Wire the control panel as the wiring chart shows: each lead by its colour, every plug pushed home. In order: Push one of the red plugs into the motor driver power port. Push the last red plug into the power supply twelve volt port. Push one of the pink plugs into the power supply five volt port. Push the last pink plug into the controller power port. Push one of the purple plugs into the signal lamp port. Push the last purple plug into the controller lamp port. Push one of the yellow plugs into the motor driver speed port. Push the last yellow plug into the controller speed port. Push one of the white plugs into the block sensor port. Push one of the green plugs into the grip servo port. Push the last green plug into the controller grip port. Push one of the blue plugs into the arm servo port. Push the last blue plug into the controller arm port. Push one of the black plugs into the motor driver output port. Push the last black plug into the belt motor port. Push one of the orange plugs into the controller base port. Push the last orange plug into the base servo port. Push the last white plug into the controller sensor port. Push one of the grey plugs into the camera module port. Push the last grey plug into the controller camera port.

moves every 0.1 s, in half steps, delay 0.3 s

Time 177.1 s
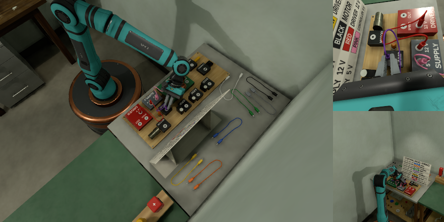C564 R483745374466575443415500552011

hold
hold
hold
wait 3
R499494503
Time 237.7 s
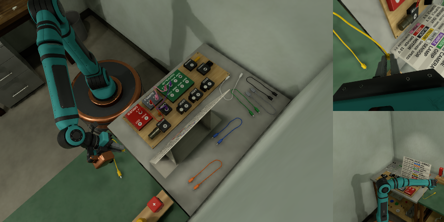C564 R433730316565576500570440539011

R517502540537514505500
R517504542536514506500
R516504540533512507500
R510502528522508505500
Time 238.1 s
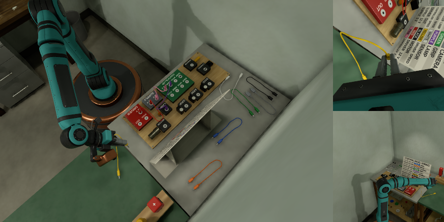C564 R436729321564576509573435521011

R505500514
hold
hold
hold
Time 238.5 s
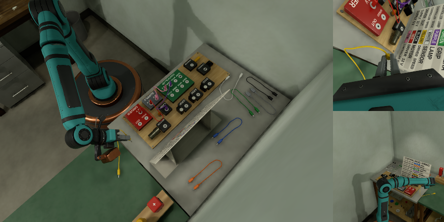C564 R439730328563575520577436502011

R506500516512506504500
R512502530524510506500
R516504542532512510500
R517502543535512512500
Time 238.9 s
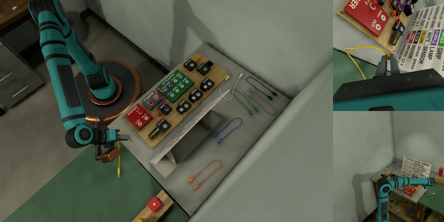C564 R439730328562575520577436501011

R516502542534514514500
R516504542534514516500
R515506542531512517500
R516506539532512517500
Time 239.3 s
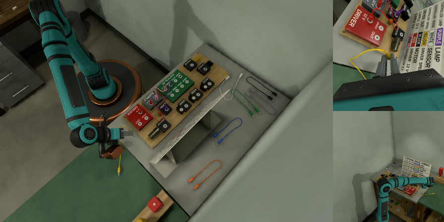C564 R442731335560574530580443482011

R516506539531512517500
R517506536531512518500
R513506534529512520500
R513508532528512522500
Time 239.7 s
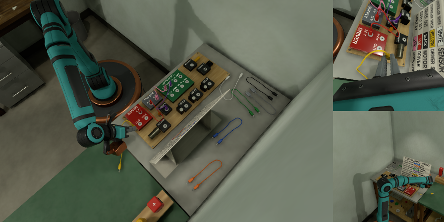C564 R445732341555574539583455467011

R513508529529512521500
R513510527528512521500
R511510523524510521500
R513510525522508520500
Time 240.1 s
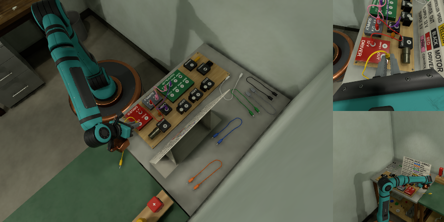C564 R448734348549572550584476452011

R512510526517506515500
R511508524512506511500
R512506521
R513504518
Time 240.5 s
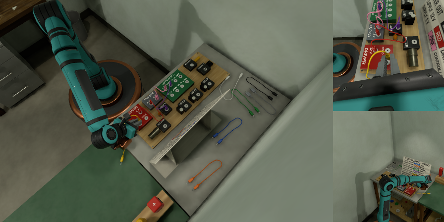C564 R450736352543569557583495444011

R513504518
R510502518
R509500516
R508498514
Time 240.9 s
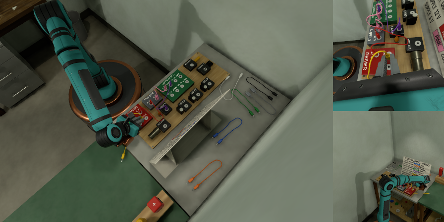C564 R453738356542569559582500442011

R508500514
R508500514
R508500514
R507498510
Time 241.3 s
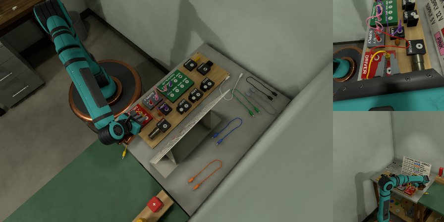C564 R454738358542569559582500442011

R505498507
R503498505
R501498504
hold
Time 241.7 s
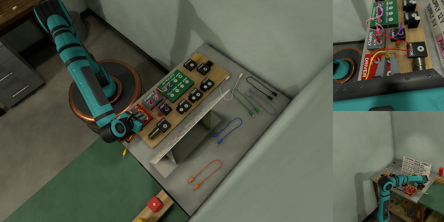C564 R456738360542569559582500442011

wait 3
R498502501503500500500
R498508501
R497514500504500499500
R497514500
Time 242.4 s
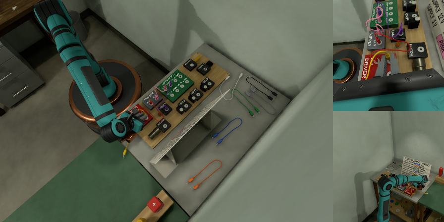C564 R456738361542569559582500442011

R498510501503500500500
R498506501
R500504503
R498504501
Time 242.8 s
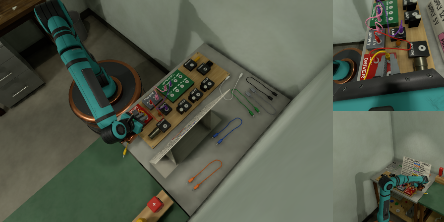C564 R456740361542568561582501442011

R500504503
R498504501
hold
hold
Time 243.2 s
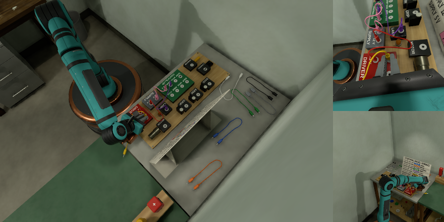C564 R456742361542567561582502442011

hold
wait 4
R498500501
R498502501
R498504501
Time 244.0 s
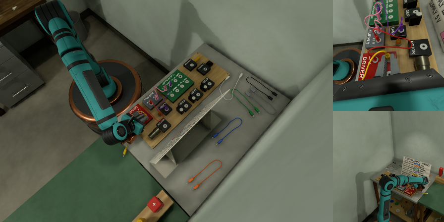C564 R456743361542567561582502442011

R498506501
R498506501
R498504501
R498504501
R498506501
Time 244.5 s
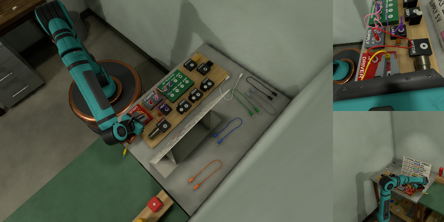C564 R456744361542567561582502442011

R498508501
R498508501
R498508501
R498510501
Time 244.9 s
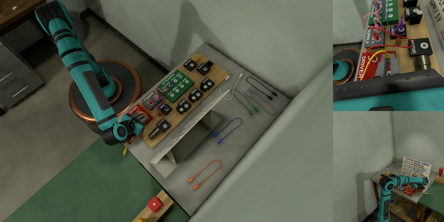C564 R456744361542567561582501442011

R498510501
hold
R498506501
hold
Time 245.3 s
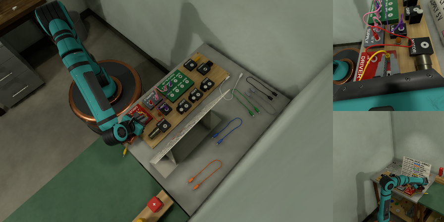C564 R456745361542566562582501442011

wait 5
R498504501
R498502501
R498500501
R498498501
hold
hold
hold
hold
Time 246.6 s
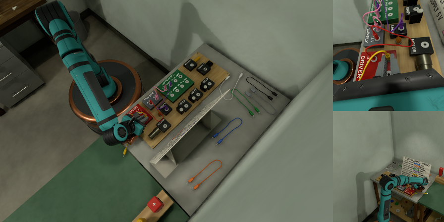C564 R456745361542567561582501442011

hold
hold
hold
R498496501
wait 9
R500498503500498500514
R500498503500498500509
hold
hold
hold
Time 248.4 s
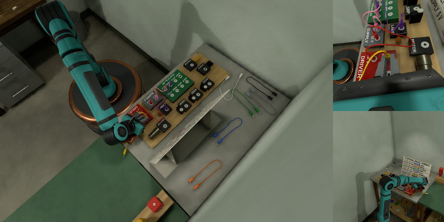C564 R456745361542567561582501442014

hold
R499492498
R497488495
R494478492
R490470490
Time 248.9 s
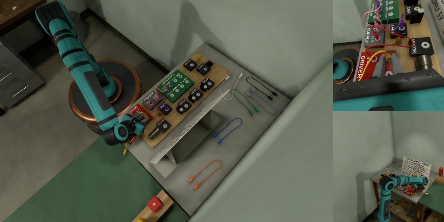C564 R456745361541567561582502443020

R488462486
R487460485
R487462485
R489464488
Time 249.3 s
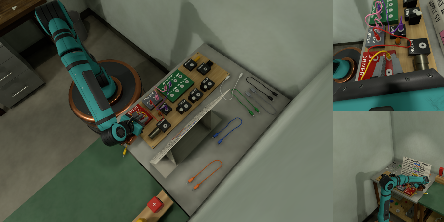C564 R455742359541567561582502443020

R490472490
R494478495
hold
R498494501
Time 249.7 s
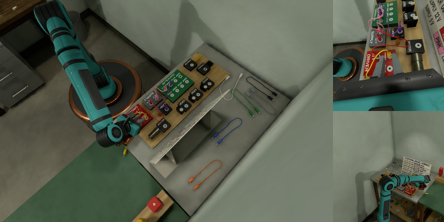C564 R453736356541567561582502443020

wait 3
R499498498498500501500
R495496496496500505500
R493496493492500510500
R490494490487500514504
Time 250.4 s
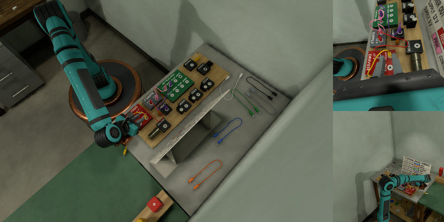C564 R452733355541567561582502443020

R486494483484500519500
R482494478479500522500
R480494478477500526497
R478492476475500527500
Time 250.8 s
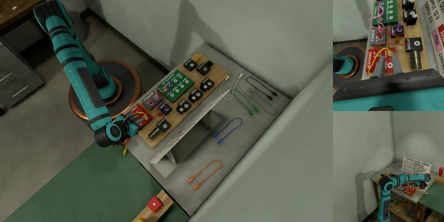C564 R451733354538572559582504443021

R480492475474498526500
R479492473471498525500
R479492474470496524500
R477490475470496524500
